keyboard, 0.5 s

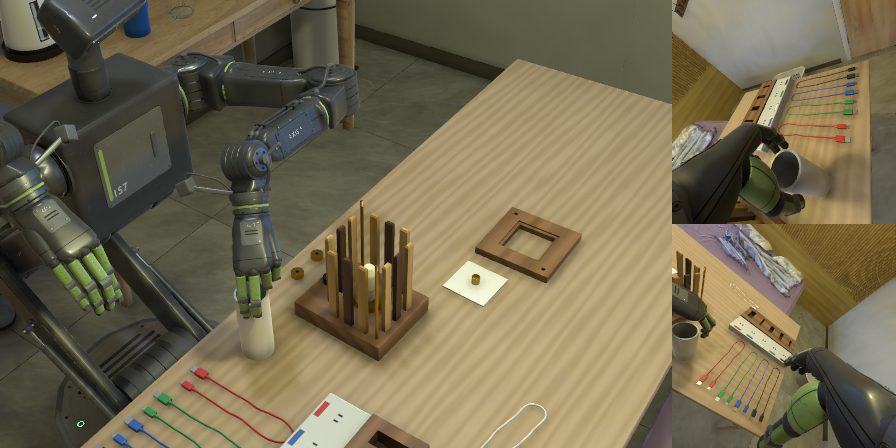R -378 821 879, 0 100 0, 80 0 -60, 96, tips 15 -12 123, 21 106 124, 4 106 125, -13 107 122, -28 104 102. L -171 996 1025, 0 100 0, -12 0 99, 67, tips 15 -6 125, 24 -87 126, 6 -88 125, -10 -42 57, -22 -41 52. Base. Camera 1128, -2 64 77, 100 3 0

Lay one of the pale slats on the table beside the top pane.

L> r13 z12 thumb 0 5 0 index -1 -5 0 middle 1 -5 0 ring 0 1 5 little 0 1 3
